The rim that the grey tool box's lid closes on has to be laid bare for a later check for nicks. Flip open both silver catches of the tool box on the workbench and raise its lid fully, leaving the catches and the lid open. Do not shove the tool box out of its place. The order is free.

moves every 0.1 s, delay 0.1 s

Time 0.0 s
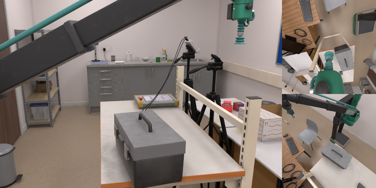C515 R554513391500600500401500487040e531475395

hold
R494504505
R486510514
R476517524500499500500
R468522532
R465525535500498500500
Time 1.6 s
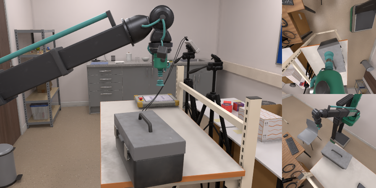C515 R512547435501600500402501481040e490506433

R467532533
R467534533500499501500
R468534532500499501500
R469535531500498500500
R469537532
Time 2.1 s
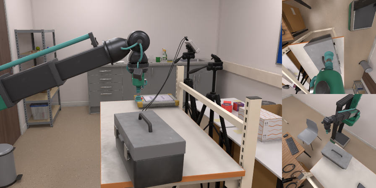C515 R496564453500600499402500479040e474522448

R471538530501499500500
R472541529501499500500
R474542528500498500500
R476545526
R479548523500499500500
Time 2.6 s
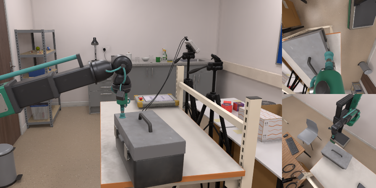C515 R481585468500600499403500476040e459540461

R484550519501499500500
R489548514
R495539509500499500500
R498526504500499500500
hold
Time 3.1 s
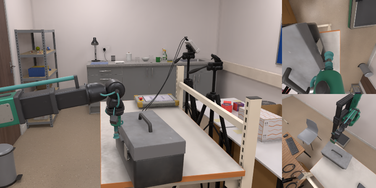C515 R476608476500600500403500474040e452561469

R500502500
hold
hold
R507502502
R517506504
R522511506
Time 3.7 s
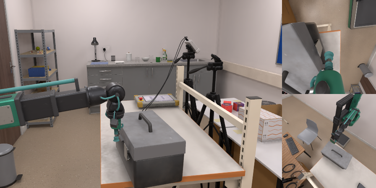C515 R476609476500600500403500474040e452564469

R518515505
R510517503
R504517501
R499514499
R494507498
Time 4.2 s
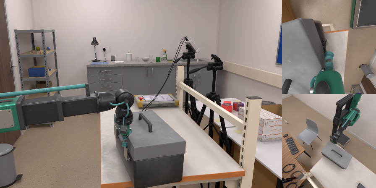C515 R484617478500600500403500474040e460570471

R490504497
R486503496
R483506495
R481511495
R483519495
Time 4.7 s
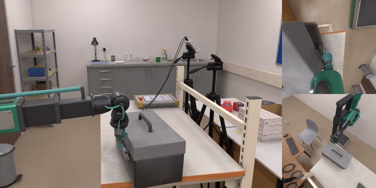C515 R478619476500600500403500474040e454572470

R485526496
R491530498
R498529499
R501520500
R500509500
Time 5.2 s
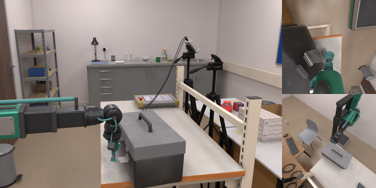C515 R473632475500600500403500474040e448582468

hold
hold
R501499501
R500488502
R498476506
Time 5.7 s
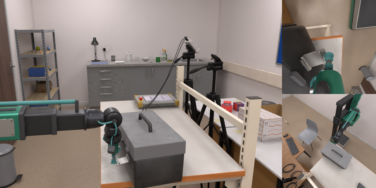C515 R473633475500600500403500474040e448584468

R494465516
R491462526
R490466537
R489472543
R489479547
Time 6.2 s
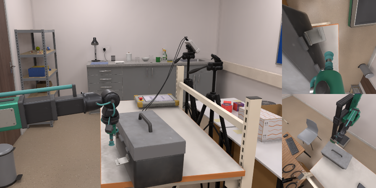C515 R469617487500600500403500474040e446571476

R488484548
R489488550
R488490551
R489493551
R489495549
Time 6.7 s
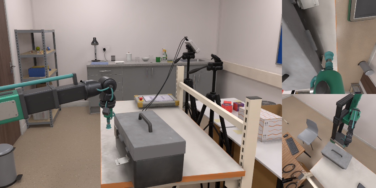C515 R464609513500600500403500474040e443564498

R490497544
R492498533
R496499519
hold
hold
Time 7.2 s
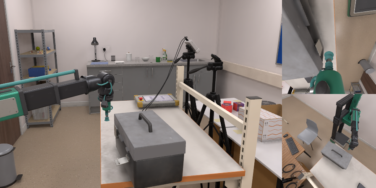C515 R461608530500600500403500474040e440562515

hold
R511505503
R522511506
R523516506
R516518504
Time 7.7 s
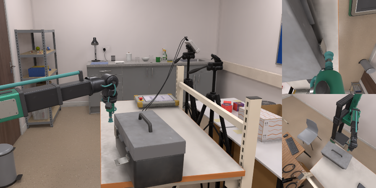C515 R466611531500600500403500474040e444564517

R507518502
R502516500
R496511499
R492506498
R488504496
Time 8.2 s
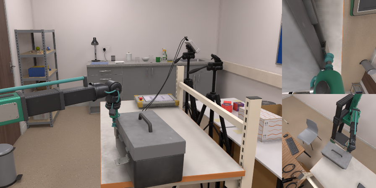C515 R468618532500600500403500474040e448571518

R486504495
R483507495
R482513495
R484522496
R487529496
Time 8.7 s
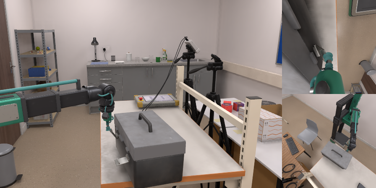C515 R460622529500600500403500474040e441573515

R494530498
R499526500
R501515501
R500506500
hold
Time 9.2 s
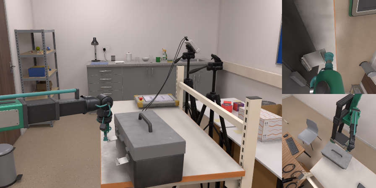C515 R458634529500600500403500474040e438584514

hold
R501495500501500496500
R500489499503500491500
R500484498504500486500
R501483496505500483500
R502483494505500481500
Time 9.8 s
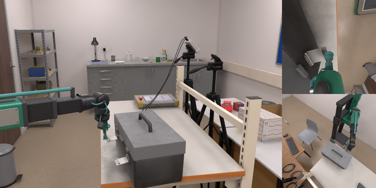C515 R458630528512599503404512474040e432581512

R503483493506500481500
R504484492506500481500
R506486491506500481500
R507488489505500481500
R507490488505500480500
